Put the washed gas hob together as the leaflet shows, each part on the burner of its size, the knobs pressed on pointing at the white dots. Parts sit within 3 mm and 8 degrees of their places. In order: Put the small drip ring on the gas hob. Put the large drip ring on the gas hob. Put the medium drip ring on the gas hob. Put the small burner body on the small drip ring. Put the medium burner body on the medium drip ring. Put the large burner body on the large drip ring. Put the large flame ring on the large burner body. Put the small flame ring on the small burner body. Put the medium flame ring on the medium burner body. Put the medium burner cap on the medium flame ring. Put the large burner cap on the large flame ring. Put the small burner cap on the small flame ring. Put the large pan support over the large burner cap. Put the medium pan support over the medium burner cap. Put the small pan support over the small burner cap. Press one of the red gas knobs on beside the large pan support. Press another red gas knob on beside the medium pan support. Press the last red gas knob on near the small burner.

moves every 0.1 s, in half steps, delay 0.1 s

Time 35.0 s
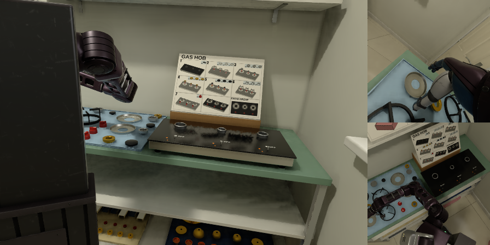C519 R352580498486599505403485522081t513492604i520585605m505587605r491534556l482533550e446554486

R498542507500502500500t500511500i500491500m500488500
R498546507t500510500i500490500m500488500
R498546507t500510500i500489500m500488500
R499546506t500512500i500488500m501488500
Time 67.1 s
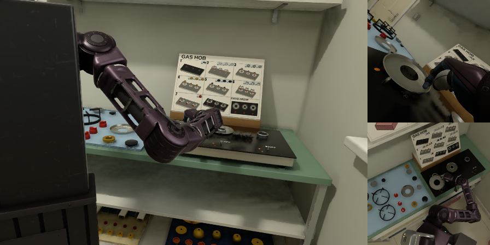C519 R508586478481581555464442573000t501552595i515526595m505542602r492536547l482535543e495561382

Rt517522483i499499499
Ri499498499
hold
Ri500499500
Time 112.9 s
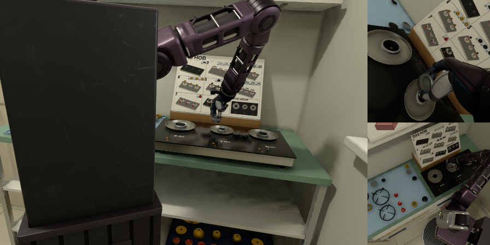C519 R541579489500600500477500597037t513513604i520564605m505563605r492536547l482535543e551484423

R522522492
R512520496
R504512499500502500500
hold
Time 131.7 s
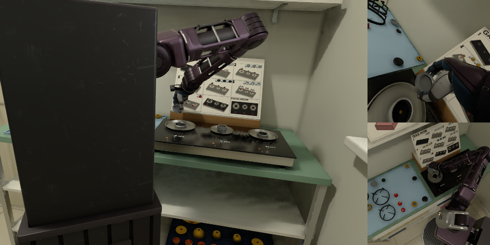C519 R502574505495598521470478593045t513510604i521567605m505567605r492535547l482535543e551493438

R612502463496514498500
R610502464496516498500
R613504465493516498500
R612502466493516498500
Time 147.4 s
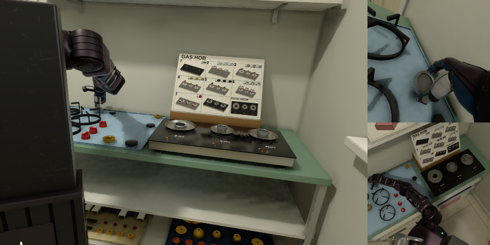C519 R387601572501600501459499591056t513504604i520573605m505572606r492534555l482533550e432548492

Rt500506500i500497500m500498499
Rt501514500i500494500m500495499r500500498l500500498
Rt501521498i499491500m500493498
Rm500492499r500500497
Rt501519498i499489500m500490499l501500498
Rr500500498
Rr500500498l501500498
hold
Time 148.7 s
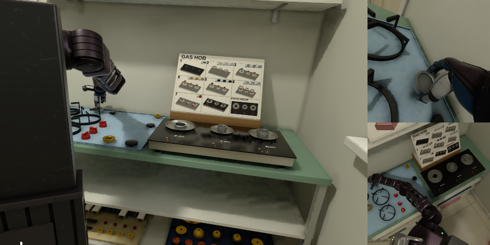C519 R387600572501600501459499591053t513507605i520573606m505572605r492533549l483533545e432547493

R514424489r499501499l500501499
R529412479501498502500
R554420461501496502500
R576436448503494503500
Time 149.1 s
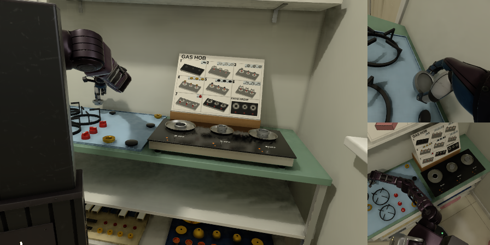C519 R389587570501600502459499591053t513507605i520573606m505572605r492534548l482534544e440545494

R592456438504492502500r500501499l500501499
R597470432504492502500
R598482428504492502500e626492446
R597490426503492503500
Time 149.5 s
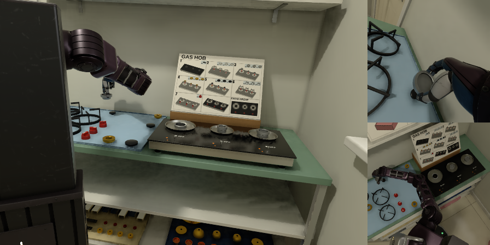C519 R405577560499600505455495589053t513507605i520573606m505572605r492535547l482535543e462546488

R597492426503492503500
R596494427503492503500
R599494425503492503500
R599496425503492503500
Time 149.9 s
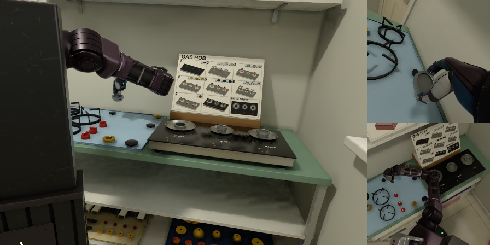C519 R424575546497600508451492587053t513507605i520572606m505572605r492535547l482535543e485542475

R597496423503492503500
R593496424501494502500
R593496427501494502500
R594498429501494502500e525346439
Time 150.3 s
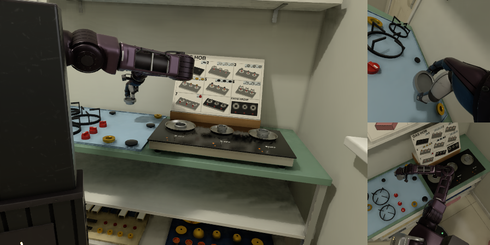C519 R442575532495599510447489584053t513507605i520572606m505572605r492535547l482535543e503522459

R595498430
R593498434500498500500e503404443
R592498438
R594498441497498497500
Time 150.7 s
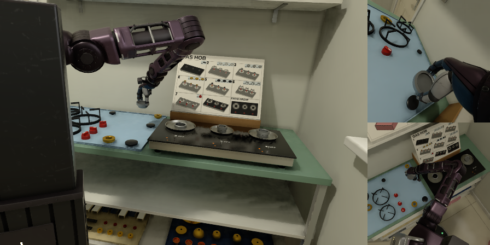C519 R460575519494599511444488582053t513507605i520572606m505572605r492535547l482535543e505496448

R596500437495498497500
R594502439493498498500
R593506440493500498500
R588508446492502496500
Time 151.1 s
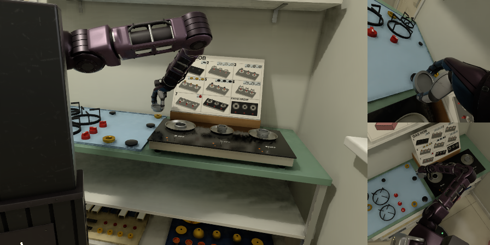C519 R479575507496600509443490582053t513507605i520572606m505572605r492535547l482535543e510498431

R583512453491502495500
R572516462492502494500
R558520470493502495500
R545524476495502497500
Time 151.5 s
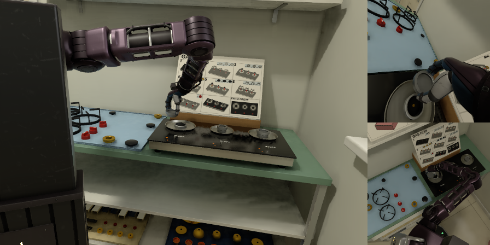C519 R495577498498600504444496583053t513507605i520572606m505572605r492535547l482535543e511501421

R533526483
R520524489497500497500
R508518494
hold
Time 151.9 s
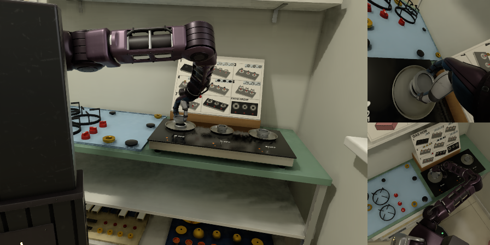C519 R503582494499600502445498583053t513507605i520572606m505572605r492535547l482535543e511504419

R497502500
hold
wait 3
R497498503
hold
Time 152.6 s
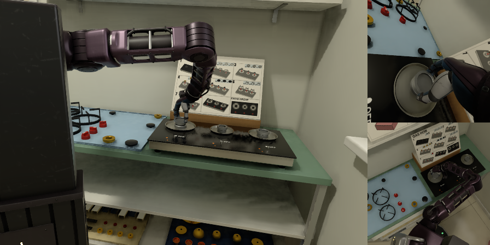C519 R503583493500600501445499583053t513507605i520572606m505572605r492535547l482535543e511505419

R497500503
hold
hold
hold
R497498503500502503500t502519498r500501500
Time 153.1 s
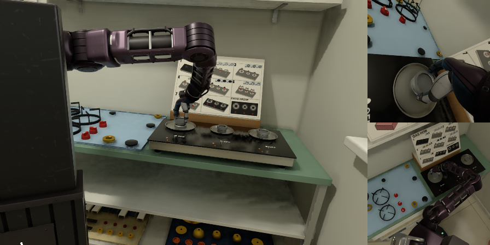C519 R503583494500600501445499583053t513507605i520572606m505572605r492535547l482535543e512505420

R495498504
R495498504500500503500
hold
R497504503
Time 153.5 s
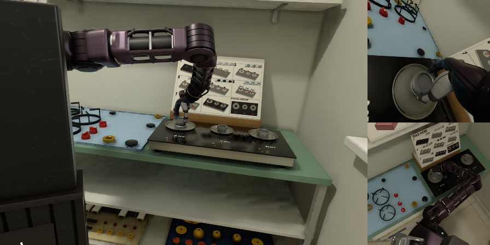C519 R503583494499600501445498584053t514507605i520572606m505572605r492536547l482535543e512505420

R497508500
R497510500
R498510501
R497512503
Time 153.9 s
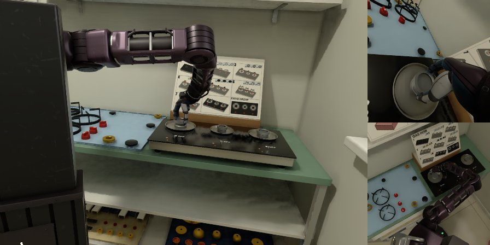C519 R503585494498600501445498584053t513507605i520572606m505572605r492536547l482535543e512506420

R496514501
hold
hold
hold
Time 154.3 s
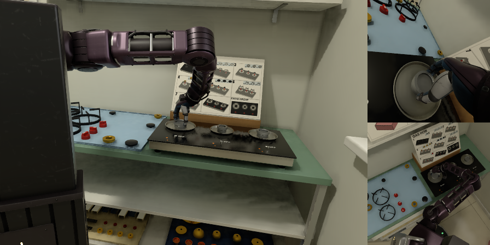C519 R503587494498600501445498584053t513506605i520572606m505571606r492536547l482535543e512507421

R496502501
Rt501515499i499492499m500494499
R496502501t500505500i500497500m500498500
Rt500499500i500501500m500501500
Rt500497500i500504500m500503500
R497502500t500496500i500506500m500505500
Rt500492500i500509500m500510500r500500503l500499503
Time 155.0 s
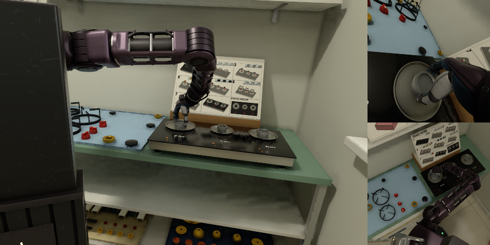C519 R503587494498600501445498584058t513503604i520575605m505573605r492536547l482535543e512507421

Ri500505500m500508500r500499503
Rt500496500m500504500r500498506l500498505
Rr500499503l500499502
Rt500501500r500500503
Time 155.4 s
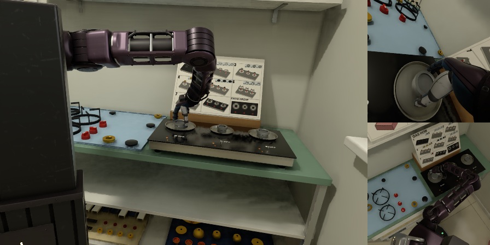C519 R503587494498600501445498583072t513496604i520581605m505582606r492534552l482533547e512508421

R497496500r500500502l500500501
R497490500r500499502
R497484500i500501500r500500502
R497478500l501500502
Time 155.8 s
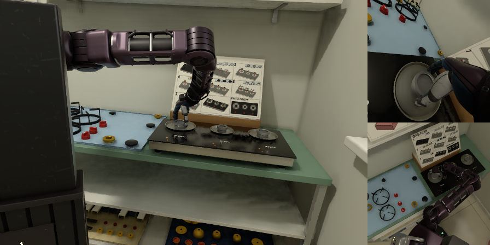C519 R503586494498600501445498583071t513497604i520581605m505581606r492534554l482533548e512507421

R498474501r500500501
R498474501
R497474503l500500501
hold
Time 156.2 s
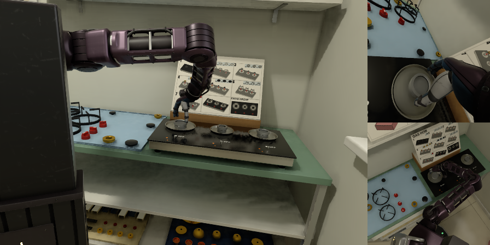C519 R503582494498600501445498584072t513497604i520582605m505581606r492534556l482533550e512505420

R497492500
hold
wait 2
R487492506t500504500i500499500m500499499
R472484510501500502500t500510501i500496501m500496500r500500498l500500499
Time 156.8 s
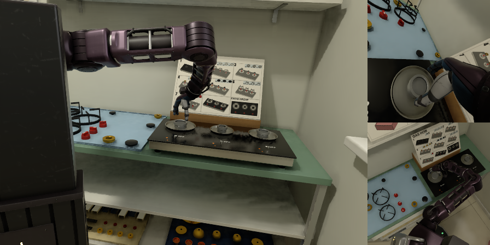C519 R503580494498600501445498584072t513497604i520582605m505581606r492534556l482533550e511504419

R454478519505498503500t500504501i500498500m500498500r500500499l500500499
R437478528508498504500t500497500i500500499m500501500r500500501l500500501
R422478538509496505500i500501499m500502500r500500501l500500501e499488527
R407480545511494507500t500496499
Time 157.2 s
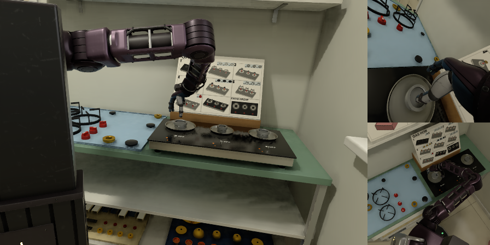C519 R496577498497600504444495583064t513502605i520579606m505579605r492534555l482533549e511502420

R400484548511494507500
R393486549512492506500
R392488544509492505500
R389488541508492504500
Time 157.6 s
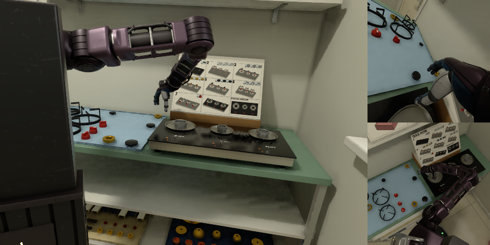C519 R478574506493599511442487580069t513498604i520580605m505580605r492534555l482533550e511500429

R390490536504494502500
R389492531503492503500e473480581
R383494528500492503500e485524567
R381496528501492502500
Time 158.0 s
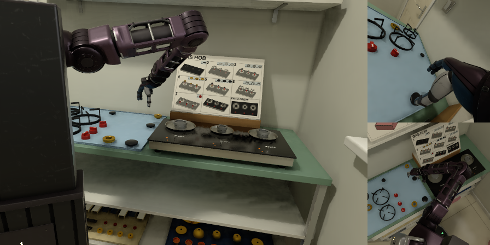C519 R458572514491599513438484577069t513498604i520580605m505580605r492534555l482533550e507495444

R383494528502494499500
R385496527502494499500
R382502524499494498500
R381506522497492497500e447630571
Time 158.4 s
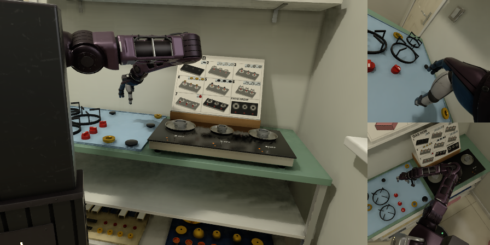C519 R435571519490599513434484573069t513498604i520580605m505580605r492534555l482533550e505513455

R383510521496492495500
R383510518496492495500
R385512517496494495500
R386512518497494497500e406560569
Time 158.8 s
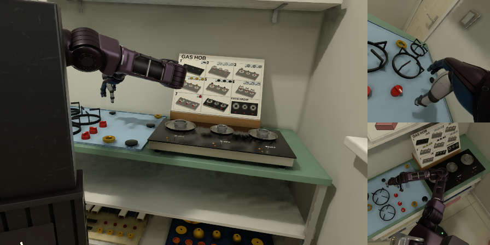C519 R413573523492599509430487570069t513498604i520580605m505580605r492534555l482533550e492537469

R385514514497494497500
R384516512496494495500
R382518511496494495500
R384522512496494495500
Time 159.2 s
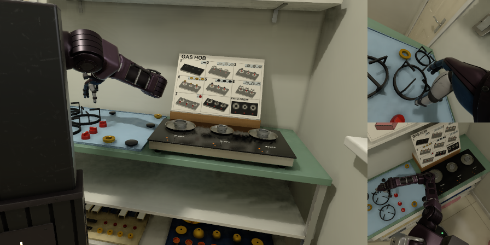C519 R392576526494600506427491568069t513498604i520580605m505580605r492534555l482533550e473547482

R388526514498494494500
R389530516498494494500
R394534512497494497500
R400538510497496497500
